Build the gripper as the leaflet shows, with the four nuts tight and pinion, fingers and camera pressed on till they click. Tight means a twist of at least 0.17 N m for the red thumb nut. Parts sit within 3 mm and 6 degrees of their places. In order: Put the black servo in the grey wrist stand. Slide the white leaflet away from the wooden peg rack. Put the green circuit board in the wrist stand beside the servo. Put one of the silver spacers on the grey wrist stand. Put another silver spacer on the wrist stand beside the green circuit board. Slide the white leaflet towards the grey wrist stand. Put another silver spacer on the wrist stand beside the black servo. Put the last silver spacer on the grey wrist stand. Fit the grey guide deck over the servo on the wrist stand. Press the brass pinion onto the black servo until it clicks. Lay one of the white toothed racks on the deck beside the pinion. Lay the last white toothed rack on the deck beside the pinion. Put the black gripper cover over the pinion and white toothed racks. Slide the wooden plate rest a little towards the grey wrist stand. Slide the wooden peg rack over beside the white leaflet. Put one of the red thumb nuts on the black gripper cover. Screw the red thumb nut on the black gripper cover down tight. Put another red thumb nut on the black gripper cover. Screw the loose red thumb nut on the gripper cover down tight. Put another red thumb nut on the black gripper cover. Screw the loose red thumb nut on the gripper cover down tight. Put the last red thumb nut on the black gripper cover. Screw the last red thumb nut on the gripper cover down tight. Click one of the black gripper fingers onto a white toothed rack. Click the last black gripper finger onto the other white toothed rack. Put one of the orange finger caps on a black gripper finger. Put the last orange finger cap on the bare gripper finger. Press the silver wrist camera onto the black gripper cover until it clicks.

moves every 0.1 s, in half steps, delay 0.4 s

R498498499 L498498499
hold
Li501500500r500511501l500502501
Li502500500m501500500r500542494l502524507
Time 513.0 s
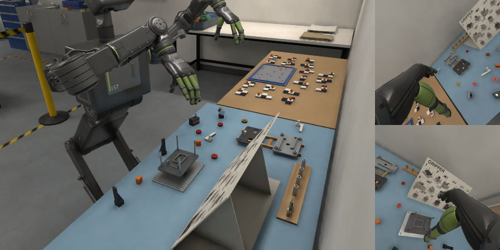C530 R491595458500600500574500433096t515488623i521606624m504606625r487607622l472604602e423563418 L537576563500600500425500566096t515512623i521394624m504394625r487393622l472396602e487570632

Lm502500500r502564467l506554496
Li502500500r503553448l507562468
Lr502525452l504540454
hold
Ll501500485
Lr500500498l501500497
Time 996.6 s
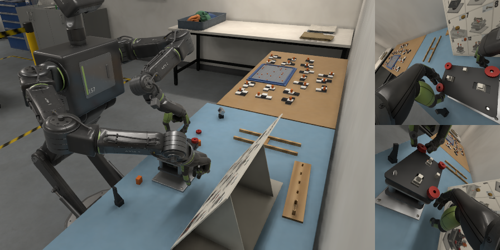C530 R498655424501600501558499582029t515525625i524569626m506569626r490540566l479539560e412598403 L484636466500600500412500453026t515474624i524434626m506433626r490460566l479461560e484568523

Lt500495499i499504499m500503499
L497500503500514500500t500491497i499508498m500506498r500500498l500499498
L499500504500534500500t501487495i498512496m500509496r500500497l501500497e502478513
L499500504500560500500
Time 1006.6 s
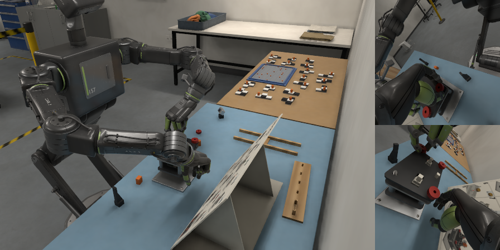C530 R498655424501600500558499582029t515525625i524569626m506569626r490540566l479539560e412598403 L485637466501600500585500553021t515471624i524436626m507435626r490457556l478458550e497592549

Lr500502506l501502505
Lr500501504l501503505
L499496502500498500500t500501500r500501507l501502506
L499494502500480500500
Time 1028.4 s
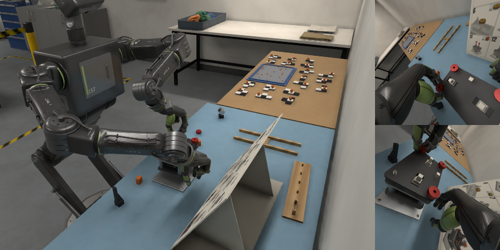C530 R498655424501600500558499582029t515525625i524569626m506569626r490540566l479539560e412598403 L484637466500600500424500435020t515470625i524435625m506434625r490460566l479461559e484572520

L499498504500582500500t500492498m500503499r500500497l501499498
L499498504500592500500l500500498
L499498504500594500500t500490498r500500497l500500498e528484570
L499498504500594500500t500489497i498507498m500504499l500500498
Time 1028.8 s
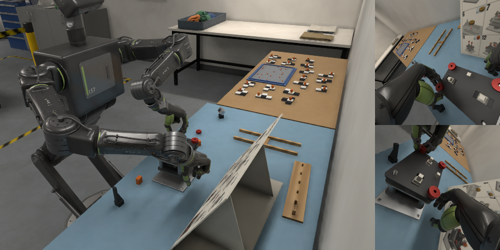C530 R498655424501600500558499582029t515525625i524569626m506569626r490540566l479539560e412598403 L484637466500600500409500458018t516469624i524437625m507436625r490460563l479461557e486572524

L499498504500594500500t500488496i498508498r500499497l500499498e526494584
L499498504500594500500m499505498l500499498
L499498504500594500500r500499498l500499498
L499500504499590502500e514508576
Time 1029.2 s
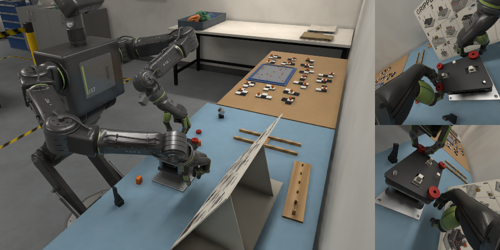C530 R498655424501600500558499582029t515525625i524569626m506569626r490540566l479539560e412598403 L484637466501600500404501528017t516469624i524437625m507436625r490460560l479460554e492568539

L499500504499586502500
L499498502499582502500t499489497r499499499l500499499
L499498502499572502500
L499498502500566500500
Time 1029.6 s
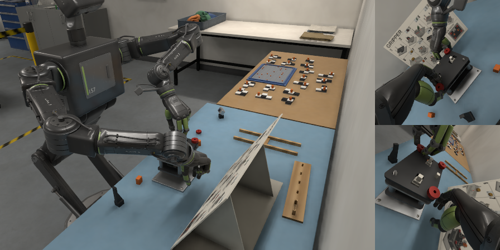C530 R498655424501600500558499582029t515525625i524569626m506569626r490540566l479539560e412598403 L484637466501600500445500584017t516468623i524436625m505436625r490459557l479459552e496569556

L500498500500566500500r500498499
L500498500500566500500e510570501
L500498500500568500500e509596490
L502498501500578500500e503586471
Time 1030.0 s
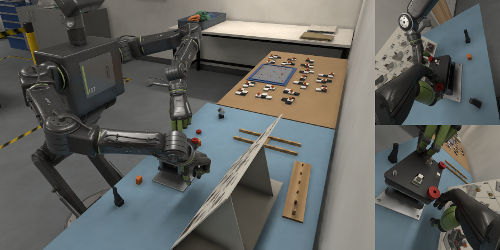C530 R498655424501600500558499582029t515525625i524569626m506569626r490540566l479539560e412598403 L484637466501600500499500600017t515468624i524437625m505436625r490458556l478458551e497571563

L500498500500588500500t500489497i499506498m501503499
L500498500500580500500t500488497i499507498m501504499
L500498500500562500500
L497498501501536498500
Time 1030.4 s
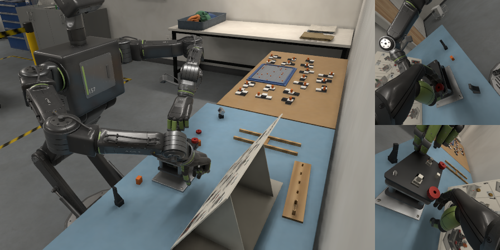C530 R498655424501600500558499582029t515525625i524569626m506569626r490540566l479539560e412598403 L484637466501600500550500587017t515469624i524437625m505436624r490457556l478458551e498587560

L497498501501514498500
hold
Lt499491497i499505498m500502499
Lt499493498i499504499
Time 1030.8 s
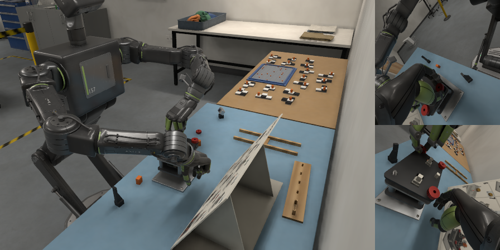C530 R498655424501600500558499582029t515525625i524569626m506569626r490540566l479539560e412598403 L485637466500600499583500556017t515469624i524437625m506436625r490457556l478458551e497592551

Lt500497500i500502500m500501500
L499496502t500501500i500499500m500499500
Lt500502500i500497500m500497500
Lt500504500i500496500m500496500
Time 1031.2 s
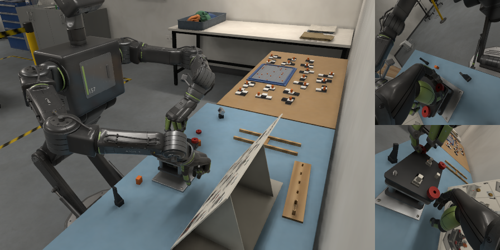C530 R498655424501600500558499582029t515525625i524569626m506569626r490540566l479539560e412598403 L485637466500600500584500555018t515469624i524437625m506436625r490457556l478458551e497592550

hold
Li500497500r500501501l500501501
Lr500501502
Lt500501500r500502506l501502505
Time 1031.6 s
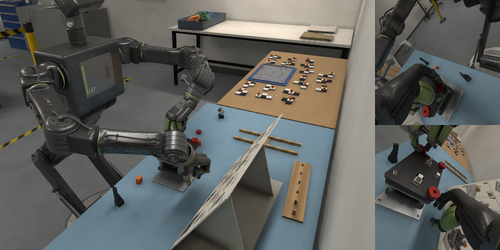C530 R498655424501600500558499582029t515525625i524569626m506569626r490540566l479539560e412598403 L485637466501600500584500555023t515472624i524434625m506433625r490457556l478458551e497592550

Lr500501504l500501503
Lr500502507l501501506
hold
L497496501r500501504l501501504
L497494501500482500500r500500502l500500502
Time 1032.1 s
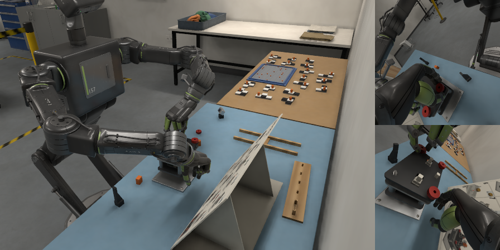C530 R498655424501600500558499582029t515525625i524569626m506569626r490540566l479539560e412598403 L485637466501600500584500555028t515474624i524431625m506432625r490458559l478460554e497592550

L497492501500458500500
L499492504500436500500e507478550
L499494504498418499500
L497494503498414499500
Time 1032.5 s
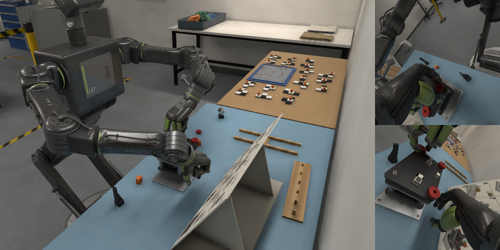C530 R498655424501600500558499582029t515525625i524569626m506569626r490540566l479539560e412598403 L484637466501600500583500556028t515475624i524431625m506432625r490460565l479461559e497592551

L495496503500420500500
L496498501499424502500
L496498501499426502500e499480504
L497498501500426500500
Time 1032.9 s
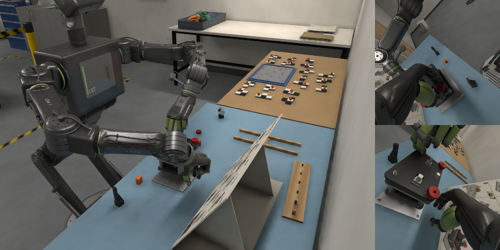C530 R498655424501600500558499582029t515525625i524569626m506569626r490540566l479539560e412598403 L485636466501600500544500590028t515475624i524431625m506432625r490460566l479461559e498585562

L497498501500422500500
L496498501498414499500
L498498499498408499500
L499498497500406500500
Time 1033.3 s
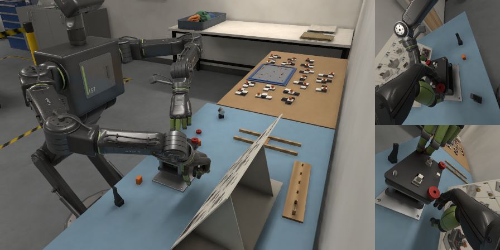C530 R498655424501600500558499582029t515525625i524569626m506569626r490540566l479539560e412598403 L484636466500600500488500599028t515475624i524431625m506432625r490460566l479461559e498580564

L498498499502406501500
L498498499500404500500e478494409
L497498501500404500500
L497498501503406499500e467486412
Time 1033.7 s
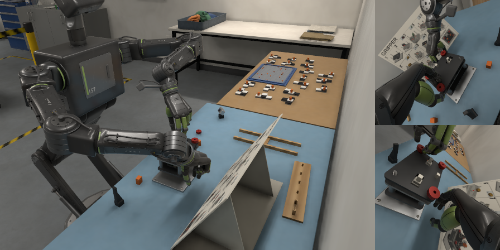C530 R498655424501600500558499582029t515525625i524569626m506569626r490540566l479539560e412598403 L484636466500600499430501572028t515475624i524431625m506432625r490460566l479461559e497579552

L496500501504406501500e456448415
L497502501502404501500t500499500i500502500m500501500e447434421
L499502502500416500500t500495500i500506500m500505500e455458438
L499502502500434500500
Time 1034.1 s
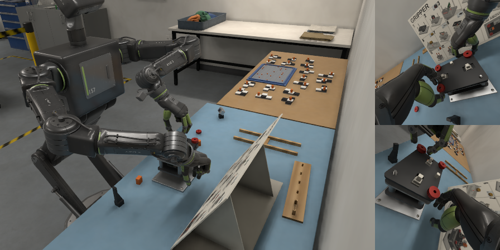C530 R498655424501600500558499582029t515525625i524569626m506569626r490540566l479539560e412598403 L484636466500600499400500508028t515475624i524431625m506432625r490460566l479461559e492578534

L499502502500458500500t500495500i500506500m500505500e492526479
L499504504t500496500i499500500m500499500
Lt501498499i499502499m500502499
Lt501492497i499505498m500504498r500500499l500500499e503512499
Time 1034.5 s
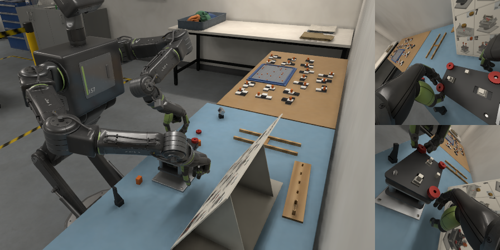C530 R498655424501600501558499582029t515525625i524569626m506569626r490540566l479539560e412598403 L484636465501600499416500445023t515472624i524434626m506434625r490460566l479461559e483569520

L497500503500514500500t502487496i499509498m500507498r500500497l501500497
L499500502500534500500t501487496
L499498504500558500500t501490497r500500497
L499498504500580500500t501489497r500500497l501500498e523480547
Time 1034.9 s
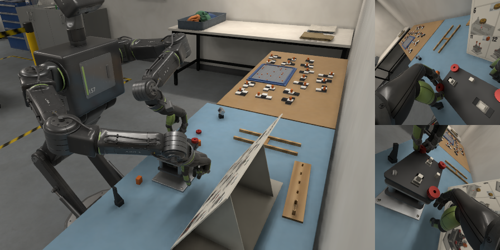C530 R498655424501600500558499582029t515525625i524569626m506569626r490540566l479539560e412598403 L484637466501600500424500435020t515470624i524435626m506435625r490460566l479461559e484572520

L499498504500592500500t500492498i499506498m500504499l500500498
L499498504500594500500t499491498i499507498r500500497l500500498e528480570
L499498504499594502500t499489497m499505498r500500497l500500498
L499498504499594502500t500487496i498508497l500499498
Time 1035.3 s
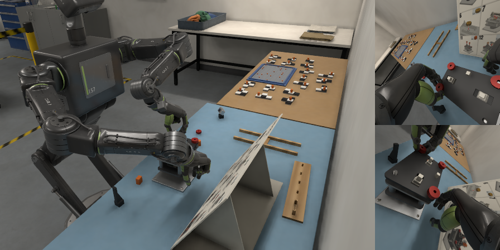C530 R498655424501600500558499582029t515525625i524569626m506569626r490540566l479539560e412598403 L484637466501600500407501464017t516469624i524437626m507436625r490460563l479461557e487570526

L499498504500594500500r500499497l500499498e524502585
L499500504500594500500l500499498
L499498504500590500500e513508573
L499498504500588500500
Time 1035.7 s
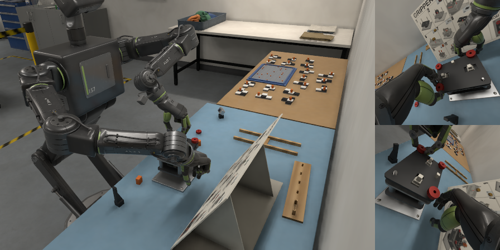C530 R498655424501600500558499582029t515525625i524569626m506569626r490540566l479539560e412598403 L484637466500600500406500534017t515469624i525437626m506436625r490460559l479460554e493567543

L499498502499582502500t499489497m501506498r499499499l500499499
L499498502499572502500
L499498502499564502500
L499498502500562500500r500498499
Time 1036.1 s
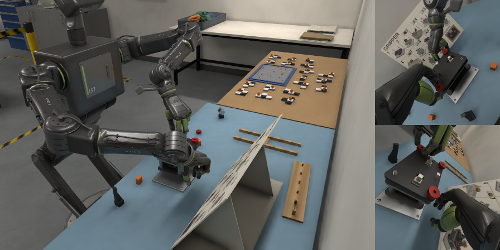C530 R498655424501600500558499582029t515525625i524569626m506569626r490540566l479539560e412598403 L484637466501600501450500587017t515468624i524436625m505436625r490459557l479459552e496568559

L499498502500564500500e510558501
L499498502500566500500t500492498i499506499m500504499e511586493
L499498502500572500500e507592477
L499498502500584500500
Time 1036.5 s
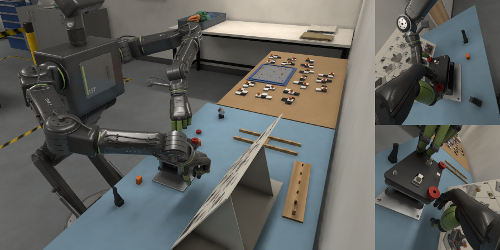C530 R498655424501600500558499582029t515525625i524569626m506569626r490540566l479539560e412598403 L484637466501600500502500600017t514469624i524437625m506436625r490458556l478458551e497572563

L500498500500584500500m500504498
L500498500500568500500
L497498501498544499500
L497498501498520499500
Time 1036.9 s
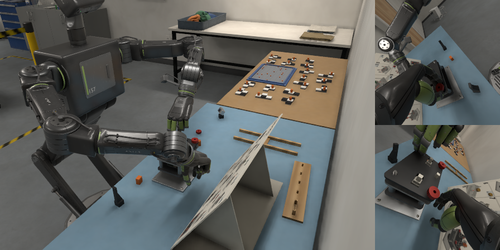C530 R498656424501600500558499582029t515525625i524569626m506569626r490540566l479539560e412599403 L484637466501600500552500586018t514469624i524437626m506436625r490457555l478458551e498589558

hold
Li499505498
hold
Lt500496499i500502499m500502499
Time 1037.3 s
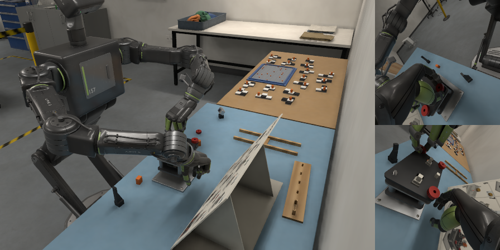C530 R498655424501600500558499582029t515525625i524569626m506569626r490540566l479539560e412598403 L484637466500600499583500556018t515470624i524437626m506437625r490457555l478458551e497592550

L499496502t499500500i500500501m500500501
Lt500502500i500498500m500498500
Lt500504500i500496500m500496500
Lt500504500i500496500m500496500
Li500496500m500497500
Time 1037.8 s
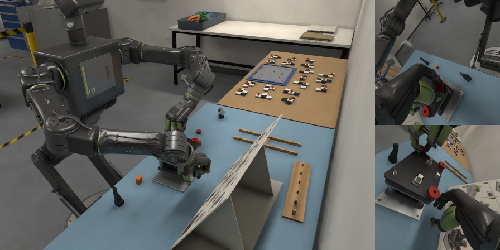C530 R498655424501600500558499582029t515525625i524569626m506569626r490540566l479539560e412598403 L484637466501600499584500555019t515470624i524436626m506436625r490457555l478458551e497592550

Lr500501502l500501501
Lr500502506l501502505
Lr500502504l500502504
Lt501500500r500502507l501502504
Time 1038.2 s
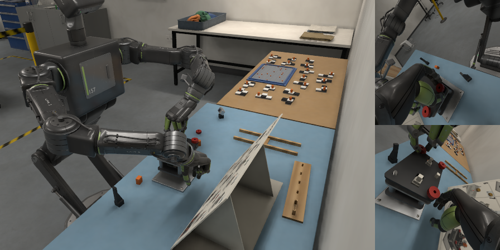C530 R498655424501600500558499582029t515525625i524569626m506569626r490540566l479539560e412598403 L485637466501600499583500555028t514475624i524432626m506432625r490457555l478458551e497592550

L497494501500488500500l500501505
L497492501500466500500r500500504
L499492504501442498500r500500502e506480546
L499494504500422500500r500500502e506468554
L497494503500416500500
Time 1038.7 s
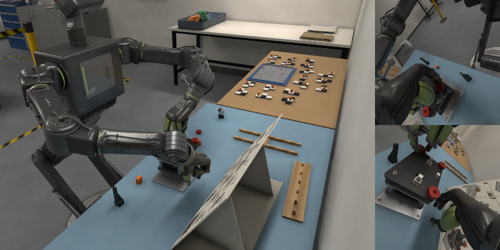C530 R498655424501600500558499582029t515525625i524569626m506569626r490540566l479539560e412598403 L485637466501600499583500556028t515475624i524431626m506432625r490460562l478461556e497592551

L497496503499420502500
L496496501497426501500
L496498501498428499500
L496498501500426500500e499486496
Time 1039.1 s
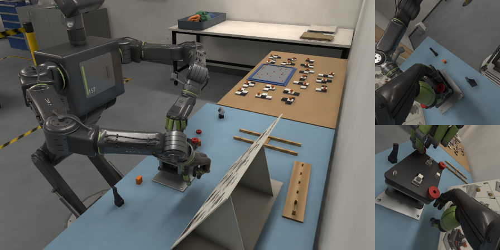C530 R498655424501600500558499582029t515525625i524569626m506569626r490540566l479539560e412598403 L485636466501600500548499588028t515475624i524431626m506432625r490460566l478461559e498585562

L497498501500424500500
L498498499500418500500
L498498499500410500500
L498496499500406500500e493488431
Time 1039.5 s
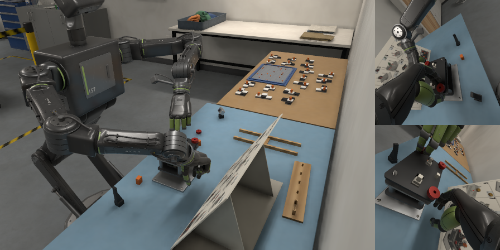C530 R498655424501600500558499582029t515525625i524569626m506569626r490540566l479539560e412598403 L484636466501600500493500600028t515475624i524431626m506432625r490460566l478461559e498579564

L498498499500406500500
L498498499500404500500
L498498499500404500500
L497500501502404501500e469492411
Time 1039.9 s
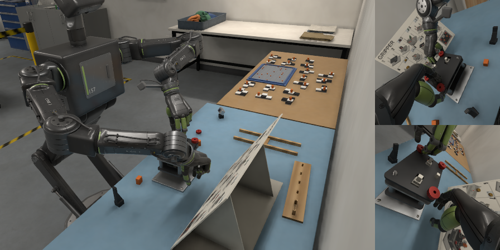C530 R498655424501600500558499582029t515525625i524569626m506569626r490540566l479539560e412598403 L484636466500600500435500576028t515475624i524431626m506432625r490460566l478461559e497578554

L497500501502406501500e458456413
L497500501503406499500e452446420
L497502501503410499500t500495500i500506500m500504500e453458431
L499502502502426501500
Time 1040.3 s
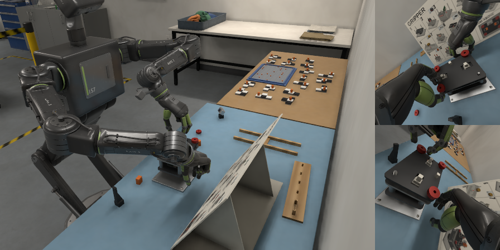C530 R498655424501600500558499582029t515525625i524569626m506569626r490540566l479539560e412598403 L484636466500600499401500515028t515475624i524431626m506432625r490460566l478461559e493577535

L499504502500448500500t500495500i500506500m500504500
L499504504499474502500t500496500i500502500m500499500e498528487
Lt500499500i500502499m500501500
L499500504500500500500t500493498i499506498m500504498r500500499l501500499
